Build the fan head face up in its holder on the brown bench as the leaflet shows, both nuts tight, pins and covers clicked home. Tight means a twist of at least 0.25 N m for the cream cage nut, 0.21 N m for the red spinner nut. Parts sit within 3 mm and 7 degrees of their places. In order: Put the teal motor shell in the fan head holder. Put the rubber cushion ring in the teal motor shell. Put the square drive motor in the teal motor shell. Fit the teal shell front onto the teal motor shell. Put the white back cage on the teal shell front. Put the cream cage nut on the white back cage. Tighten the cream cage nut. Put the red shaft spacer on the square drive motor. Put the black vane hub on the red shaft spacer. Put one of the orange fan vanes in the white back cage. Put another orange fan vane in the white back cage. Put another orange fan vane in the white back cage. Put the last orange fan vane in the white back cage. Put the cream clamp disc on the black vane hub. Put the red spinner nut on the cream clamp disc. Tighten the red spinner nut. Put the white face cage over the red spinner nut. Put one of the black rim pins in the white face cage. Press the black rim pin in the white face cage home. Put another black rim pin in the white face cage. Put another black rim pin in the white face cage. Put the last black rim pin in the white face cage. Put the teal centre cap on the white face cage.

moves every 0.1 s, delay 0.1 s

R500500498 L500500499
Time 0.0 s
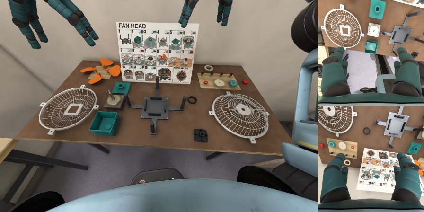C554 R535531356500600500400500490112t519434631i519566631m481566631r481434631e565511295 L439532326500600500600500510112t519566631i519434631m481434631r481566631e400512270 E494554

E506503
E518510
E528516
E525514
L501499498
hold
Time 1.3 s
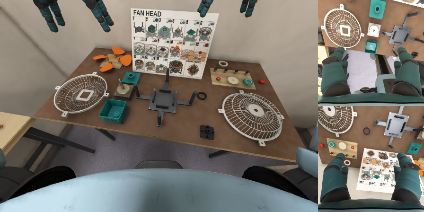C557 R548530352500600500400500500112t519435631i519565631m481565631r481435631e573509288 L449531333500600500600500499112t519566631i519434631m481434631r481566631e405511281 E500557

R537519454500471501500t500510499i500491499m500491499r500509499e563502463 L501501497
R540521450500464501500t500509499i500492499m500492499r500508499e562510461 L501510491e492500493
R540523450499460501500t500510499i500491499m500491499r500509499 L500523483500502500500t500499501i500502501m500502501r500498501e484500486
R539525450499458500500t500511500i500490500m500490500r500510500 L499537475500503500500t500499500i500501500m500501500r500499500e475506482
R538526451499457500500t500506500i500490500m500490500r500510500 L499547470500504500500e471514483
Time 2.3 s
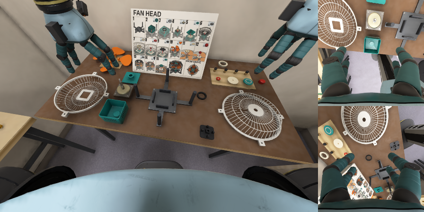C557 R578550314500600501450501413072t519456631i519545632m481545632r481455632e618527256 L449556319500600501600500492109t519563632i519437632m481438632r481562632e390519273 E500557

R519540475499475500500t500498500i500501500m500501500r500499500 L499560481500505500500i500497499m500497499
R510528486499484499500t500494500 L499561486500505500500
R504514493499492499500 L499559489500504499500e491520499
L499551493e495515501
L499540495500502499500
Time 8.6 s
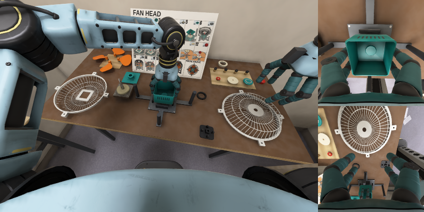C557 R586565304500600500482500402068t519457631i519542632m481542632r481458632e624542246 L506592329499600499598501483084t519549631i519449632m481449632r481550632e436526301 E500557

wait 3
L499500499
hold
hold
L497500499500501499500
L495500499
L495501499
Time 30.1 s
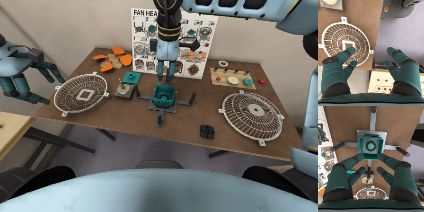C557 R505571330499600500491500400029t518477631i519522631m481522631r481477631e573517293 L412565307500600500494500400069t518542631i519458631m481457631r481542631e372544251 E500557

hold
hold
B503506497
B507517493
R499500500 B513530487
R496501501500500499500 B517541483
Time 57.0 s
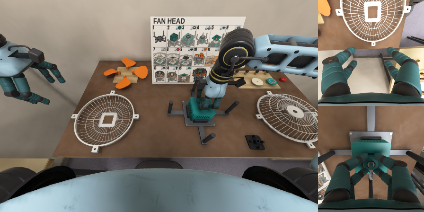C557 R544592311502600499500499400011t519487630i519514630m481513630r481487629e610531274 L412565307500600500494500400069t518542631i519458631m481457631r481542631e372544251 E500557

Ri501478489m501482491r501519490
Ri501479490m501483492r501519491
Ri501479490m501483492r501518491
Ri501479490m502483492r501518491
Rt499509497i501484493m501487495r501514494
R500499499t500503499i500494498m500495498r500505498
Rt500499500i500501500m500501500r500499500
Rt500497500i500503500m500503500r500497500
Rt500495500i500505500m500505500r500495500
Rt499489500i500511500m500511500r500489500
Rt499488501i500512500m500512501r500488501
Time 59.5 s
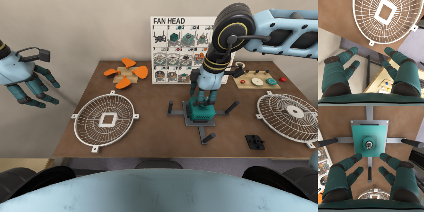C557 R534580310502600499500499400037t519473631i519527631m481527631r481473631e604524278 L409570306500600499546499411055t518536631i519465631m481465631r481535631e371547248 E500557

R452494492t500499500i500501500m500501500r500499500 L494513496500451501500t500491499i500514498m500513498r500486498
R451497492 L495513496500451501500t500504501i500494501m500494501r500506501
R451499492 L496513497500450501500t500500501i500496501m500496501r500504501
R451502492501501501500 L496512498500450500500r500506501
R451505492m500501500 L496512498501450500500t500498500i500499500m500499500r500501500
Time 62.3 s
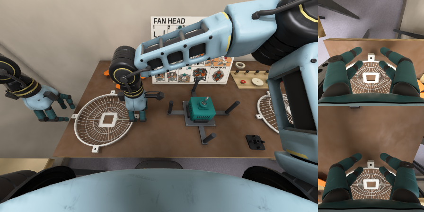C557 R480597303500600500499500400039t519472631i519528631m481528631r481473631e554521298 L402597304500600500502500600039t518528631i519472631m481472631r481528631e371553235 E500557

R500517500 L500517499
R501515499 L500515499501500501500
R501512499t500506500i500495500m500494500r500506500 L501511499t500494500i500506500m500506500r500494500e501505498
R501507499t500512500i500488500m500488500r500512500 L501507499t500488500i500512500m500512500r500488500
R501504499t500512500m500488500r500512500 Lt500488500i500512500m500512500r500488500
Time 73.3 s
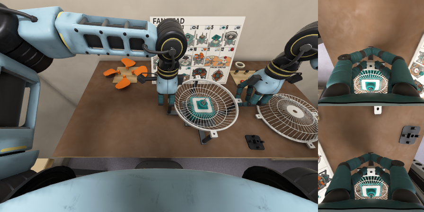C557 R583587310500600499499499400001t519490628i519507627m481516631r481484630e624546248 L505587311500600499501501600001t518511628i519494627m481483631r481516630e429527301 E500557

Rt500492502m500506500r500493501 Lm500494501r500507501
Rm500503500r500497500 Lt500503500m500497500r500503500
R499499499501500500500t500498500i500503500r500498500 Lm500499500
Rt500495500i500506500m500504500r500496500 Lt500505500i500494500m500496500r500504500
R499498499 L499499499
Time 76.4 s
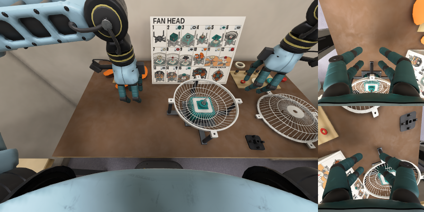C557 R586573320499600500463500407036t519474631i519526631m481526631r481474631e622539255 L474575310501600500502500600036t518526631i519474631m481474631r481526631e403525290 E500557

L432487495
L432487494
L432488494
L432489494
L431489495500499502500
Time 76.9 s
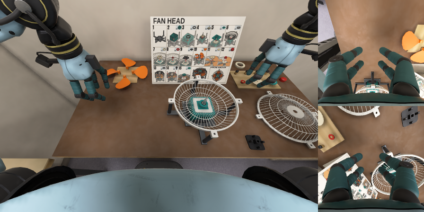C557 R587571324500600501455501411036t519474631i519526631m481526631r481474631e621537258 L446569309501600500502500600036t518526631i519474631m481474631r481526631e383533273 E500557

L431490495
L433490495
L438491495
L447492495
L465495496
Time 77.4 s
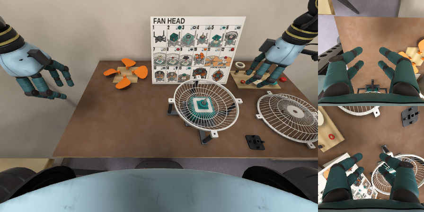C557 R588571324500600501455501411036t519474631i519526631m481526631r481474631e621537258 L421565307501600500501500600036t518526631i519474631m481474631r481526631e373542256 E500557

L482498497
hold
hold
hold
hold
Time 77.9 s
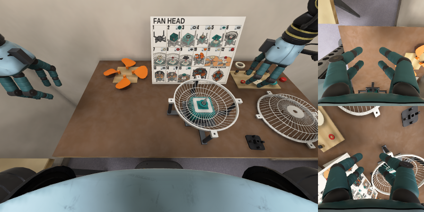C557 R587571324500600501455501411036t519474631i519526631m481526631r481474631e621537258 L411564307500600500501500600036t518526631i519474631m481474631r481526631e372544251 E500557

hold
L501500499
R501500499
hold
L501499499
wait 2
L500500499
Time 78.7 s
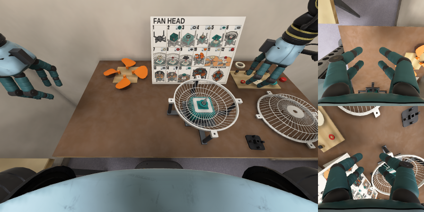C557 R588571324500600501455501411036t519474631i519526631m481526631r481474631e621537258 L412564307500600500501500600036t518526631i519474631m481474631r481526631e372544252 E500557

B502497500
B508491500
B513485500
B512486500
hold
B502498500
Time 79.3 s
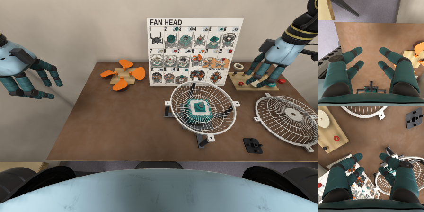C557 R588571324500600501455501411036t519474631i519526631m481526631r481474631e620537257 L412564307500600500501500600036t518526631i519474631m481474631r481526631e372544251 E500557

B501499500
B502498500
B502497500
B503496500
B504495500
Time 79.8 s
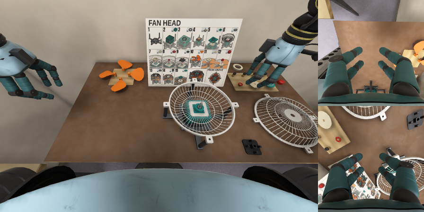C557 R588571324501600501455501411036t519474631i519526631m481526631r481474631e621537258 L412564307500600500501500600036t518526631i519474631m481474631r481526631e372544252 E500557

B505495500
B505494500
B505493500
B506493500
B507493500
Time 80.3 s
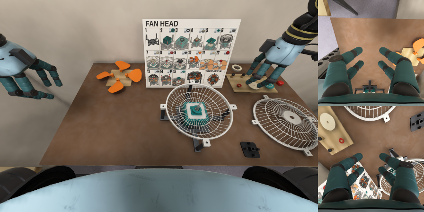C557 R588571324501600501455501411036t519474631i519526631m481526631r481474631e621537258 L412564307500600500501500600036t518526631i519474631m481474631r481526631e373544252 E500557

B507492500
B507491500
B507491500
B507492500
B507492500
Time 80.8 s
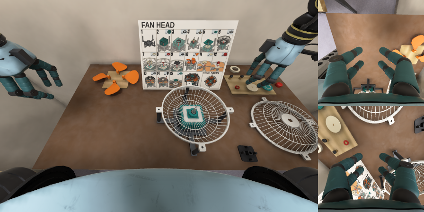C557 R588571324500600501455501411036t519474631i519526631m481526631r481474631e621537258 L412564307500600500501500600036t518526631i519474631m481474631r481526631e372544252 E500557

B507491500
B508491500
B507492500
B507492500
B506492501
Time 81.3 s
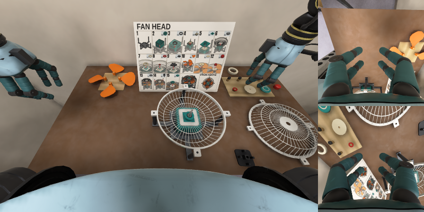C557 R588571324500600501455501411036t519474631i519526631m481526631r481474631e620537258 L412564307500600500501500600036t518526631i519474631m481474631r481526631e372544251 E500557

B507493501
B506493500
B505494499
B504494500
B504495500
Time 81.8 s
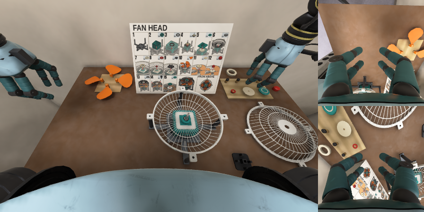C557 R588571324500600501455501411036t519474631i519526631m481526631r481474631e621537257 L412564307500600500501500600036t518526631i519474631m481474631r481526631e372544251 E500557

B504496500
B503497500
B503497500
hold
hold
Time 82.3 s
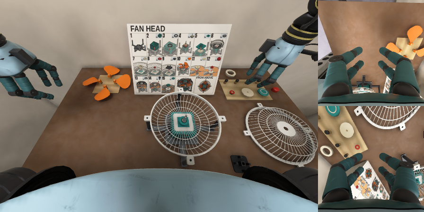C557 R588571324500600501455501411036t519474631i519526631m481526631r481474631e621537258 L412564307500600500501500600036t518526631i519474631m481474631r481526631e372544251 E500557

hold
hold
B501499500
hold
B501498500
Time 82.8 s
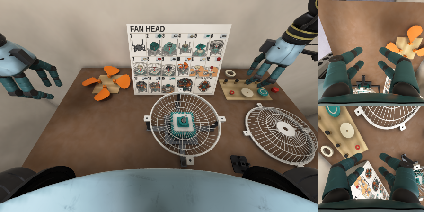C557 R588571324500600501455501411036t519474631i519526631m481526631r481474631e621537258 L412564307500600500501500600036t518526631i519474631m481474631r481526631e372544252 E500557

hold
B501498500
B502498500
B503498500
B502498500
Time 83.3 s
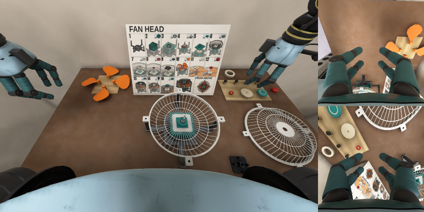C557 R588571324500600501455501411036t519474631i519526631m481526631r481474631e621537258 L412564307500600500501500600036t518526631i519474631m481474631r481526631e372544252 E500557

B502497500
B502497500
B503497500
B503497500
B503496500
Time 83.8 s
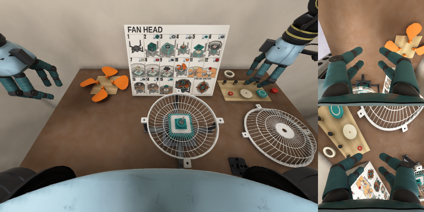C557 R588571324500600501455501411036t519474631i519526631m481526631r481474631e621537258 L412564307500600500501500600036t518526631i519474631m481474631r481526631e372544252 E500557

B503496500
B504496500
B504496500
B504496500
B503496500
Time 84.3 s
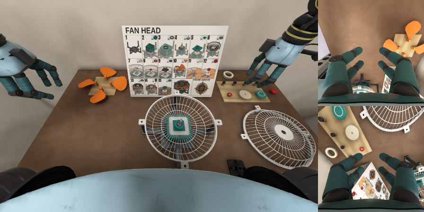C557 R588571324500600501455501411036t519474631i519526631m481526631r481474631e621537258 L412564307500600500501500600036t518526631i519474631m481474631r481526631e372544252 E500557

B499501500
hold
hold
hold
hold
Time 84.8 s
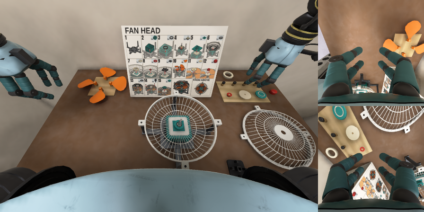C557 R588571324501600501455501411036t519474631i519526631m481526631r481474631e621537258 L412564307500600500501500600036t518526631i519474631m481474631r481526631e372544252 E500557

hold
hold
hold
hold
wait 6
R504503512500505500500t500498500i500502500m500502500r500498500
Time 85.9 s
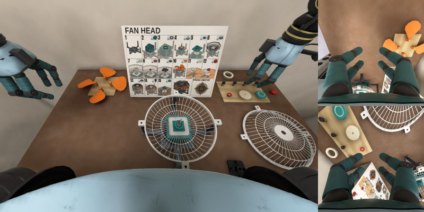C557 R588571324500600501455501411036t519474631i519526631m481526631r481474631e621537258 L412564307500600500501500600036t518526631i519474631m481474631r481526631e372544252 E500557

R507506525500511500500t500494500i500506500m500506500r500494500
R511511541501519500500t500494500r500494500
R513514550501525500500t500495500i500505500m500505500r500494500
R515517555502531500500t500494500i500507500m500507500r500493500
R516518556502534500500t500495500r500494500
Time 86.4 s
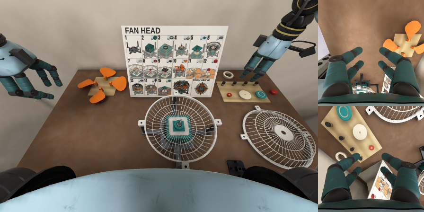C557 R591574335500600500439500420047t519468631i519531631m481531631r481469631e617535265 L412564307500600500501500600036t518526631i519474631m481474631r481526631e372544252 E500557

R516521555503537500500t500492500i500508500m500508500r500492500
R516523554503538500500t500495500
R515527553503537500500t500496500i500505500m500505500
R514531551502536500500
R513537545502533500500
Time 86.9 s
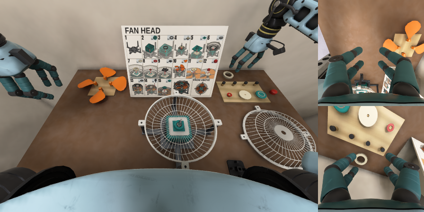C557 R598584361499600501406500466064t519460631i519540631m481540631r481460631e606535282 L412564307500600500501500600036t518526631i519474631m481474631r481526631e372544251 E500557

R511542538502530500500r500499500
R507541525503522499500
R504536514502514499500
R502523506
hold
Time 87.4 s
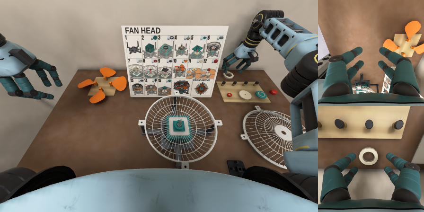C557 R602600373500600502400500500066t519459631i519541631m481541631r481459631e591544296 L412564307500600500501500600036t518526631i519474631m481474631r481526631e372544251 E500557

hold
hold
hold
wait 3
R503507499501500500500
R505514500
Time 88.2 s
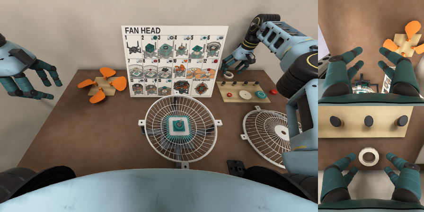C557 R602602374500600503400500501066t519459631i519541631m481541631r481459631e589546297 L412564307500600500501500600036t518526631i519474631m481474631r481526631e372544251 E500557

R505520500
R504519500t500506500i500494500m500494500r500506500
R501514499t500512500i500488500m500488500r500512500
R501508499t500512500i500488500m500488500r500512500
Rt500511500i500488500m500488500r500512500
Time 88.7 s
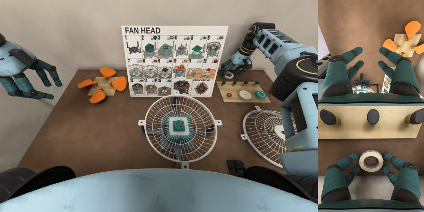C557 R604609375500600504400500501051t519467631i519534631m481534631r481466631e588550297 L412564307500600500501500600036t518526631i519474631m481474631r481526631e372544251 E500557

R500502499t500503500i500496500m500496500r500504500
Rt500506498i500491498m500491498r500508498
R499500499t500510497i500485496m500485496r500514496
R500499499t500511497i500484496m500484496r500516496
R501496499
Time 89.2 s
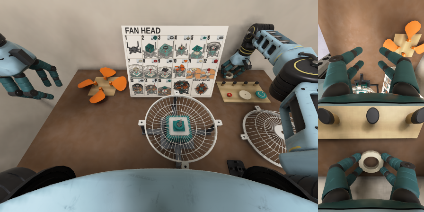C557 R604610375500600504400500501041t519472631i519529631m481529631r481471631e588550298 L412564307500600500501500600036t518526631i519474631m481474631r481526631e372544251 E500557

R501488498
R500477498500499500500
R498463495500490500500
R494453491500479500500
R489448483499465499500
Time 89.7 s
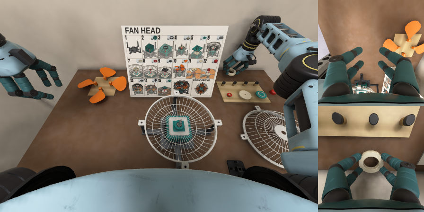C557 R604601374500600504400500496041t519472631i519529631m481529631r481472631e588547297 L412564307500600500501500600036t518526631i519474631m481474631r481526631e372544251 E500557

R485449476499456499500e526467477
R481454470498450499500e526471474
R479460466498449499500
R477465464498448499500
R477468463498448499500
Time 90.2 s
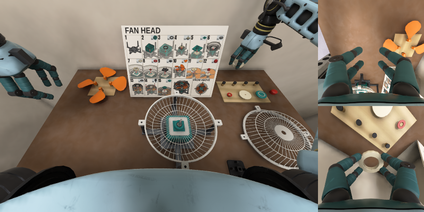C557 R596581364500600503423502436041t519472630i519529631m481529631r481472631e600534287 L412564307500600500501500600036t518526631i519474631m481474631r481526631e372544251 E500557

R476471462498447500500
R475473461498447500500
R472473458497447500500
R470474456497449500500
R471476456497455500500
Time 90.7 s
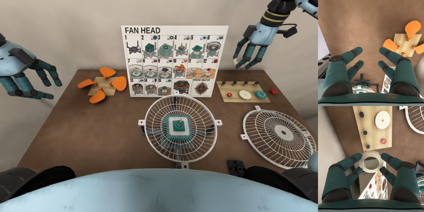C557 R587571350500600502482502402041t519472630i519529631m481529631r481472631e608531277 L412564307500600500501500600036t518526631i519474631m481474631r481526631e372544251 E500557

R474480460498463501500
R483487472498476501500
hold
R497498495
hold
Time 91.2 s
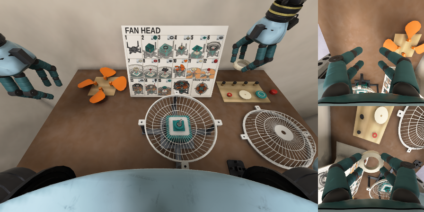C557 R577563336500600500530500405041t519472630i519529631m481529631r481472631e612530272 L412564307500600500501500600036t518526631i519474631m481474631r481526631e372544252 E500557

hold
B500501500
B496507500
B490518500
B483532500
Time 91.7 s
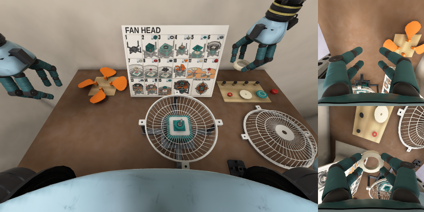C557 R577564336499600499531499405041t519472630i519529631m481529631r481472631e612530271 L412564306499600500501500600036t518526631i519474631m481474631r481526631e372544251 E500557

B477543500
B473551500
B470555501
B471556501
B473552500
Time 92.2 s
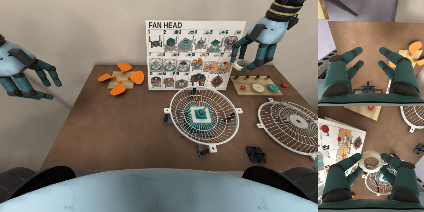C557 R577563336500600499531499405041t519472630i519529631m481529631r481472631e615530273 L412564306500600500501500600036t518526631i519474631m481474631r481526631e375544253 E500557

B477544500
B482533500
R504501500 B489520500
hold
hold
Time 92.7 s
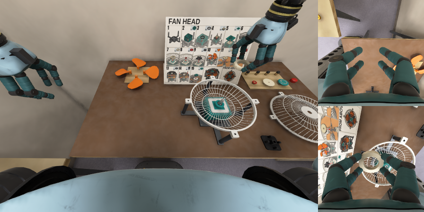C557 R578563336500600499531499405041t519472630i519529631m481529631r481472631e614530273 L412565307500600500501500600036t518526631i519474631m481474631r481526631e374544253 E500557

hold
hold
hold
hold
hold
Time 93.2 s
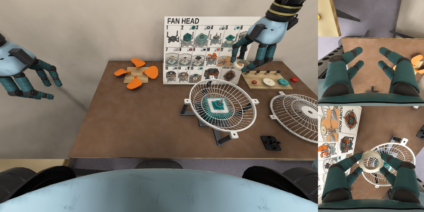C557 R577563336500600499531499405041t519472630i519529631m481529631r481472631e612530272 L412564307500600500501500600036t518526631i519474631m481474631r481526631e372544251 E500557

hold
hold
hold
R494501489500491500500
R487503479500480500500
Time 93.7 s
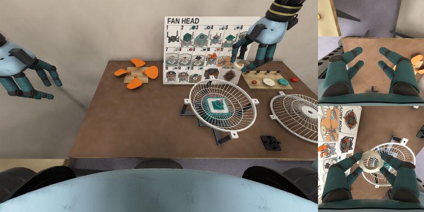C557 R577563336500600499531499405041t519472630i519529631m481529631r481472631e612530272 L412564307500600500501500600036t518526631i519474631m481474631r481526631e372544251 E500557

R481506469500468500500
R479507465499460501500
R479509465499455501500
R479510466498453501500
R479512467499452501500
